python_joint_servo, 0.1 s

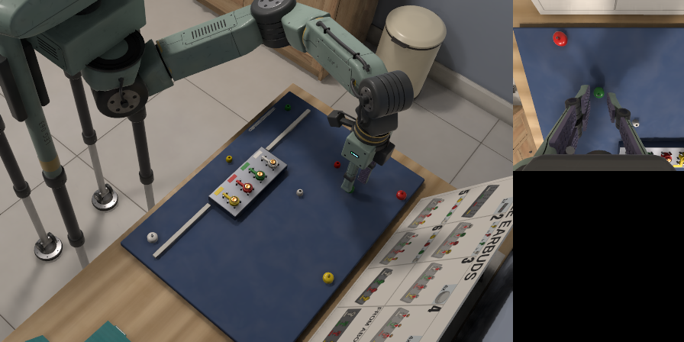R joints -61 107 73 85 -106 -107 -28, 736 141 53, 0 0 -100, -2 -100 0, 27. Torso joints 604. Base. Camera 932 -541 1006, -30 49 -82, 78 62 8
arm.servo_j([-1.057, 1.867, 1.281, 1.490, -1.856, -1.873, -0.495])
arm.gripper.move(0.027)
torso.move(0.604)
base.move(0.000, 0.000, 0.000)

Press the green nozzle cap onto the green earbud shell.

arm.servo_j([-1.058, 1.864, 1.283, 1.494, -1.853, -1.870, -0.497])
